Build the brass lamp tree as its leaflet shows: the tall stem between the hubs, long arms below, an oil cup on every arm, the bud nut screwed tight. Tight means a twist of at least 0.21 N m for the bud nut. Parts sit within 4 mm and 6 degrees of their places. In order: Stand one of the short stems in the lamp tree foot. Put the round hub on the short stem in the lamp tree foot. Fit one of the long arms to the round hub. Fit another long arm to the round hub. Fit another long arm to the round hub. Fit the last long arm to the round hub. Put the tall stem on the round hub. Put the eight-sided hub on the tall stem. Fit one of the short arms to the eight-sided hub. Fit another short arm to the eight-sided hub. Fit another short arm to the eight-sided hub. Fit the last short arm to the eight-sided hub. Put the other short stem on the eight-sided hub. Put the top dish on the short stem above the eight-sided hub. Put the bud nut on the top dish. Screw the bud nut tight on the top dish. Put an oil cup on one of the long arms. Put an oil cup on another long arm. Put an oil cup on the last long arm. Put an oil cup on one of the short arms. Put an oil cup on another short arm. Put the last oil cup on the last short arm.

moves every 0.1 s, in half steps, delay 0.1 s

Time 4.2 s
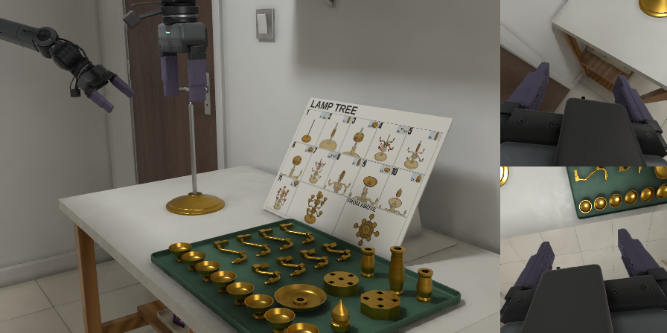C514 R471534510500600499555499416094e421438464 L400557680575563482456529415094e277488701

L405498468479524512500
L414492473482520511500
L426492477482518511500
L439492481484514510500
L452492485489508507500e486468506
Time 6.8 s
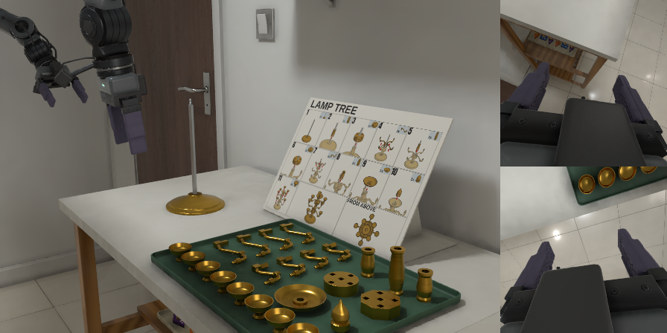C514 R446556500512599505545499411094e414424461 L367554670556564448432501427094e264468704

R449542482502506494500
R457538484504504493500
R464530487504504495500
R476520490
R489510496501502498500
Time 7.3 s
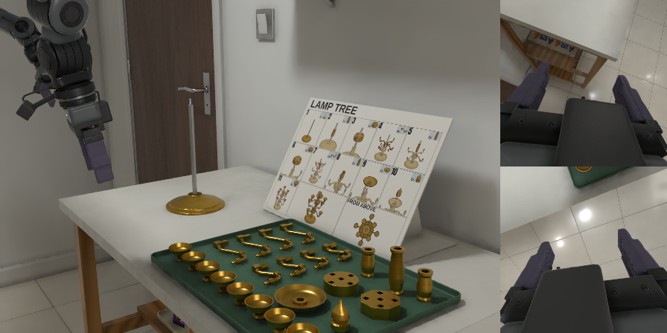C514 R432567496518598507540499408094e414428459 L367554670556564448432501427094e264468704

R496504499
hold
hold
hold
B501496501
B504488503
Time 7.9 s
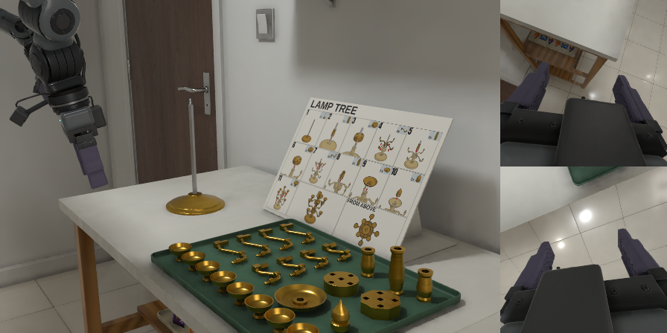C514 R431568495519598507539499408094e414429459 L367554670556564448432501427094e264468704

B508479506
B511470509
B514461511
B516454513
B519448514
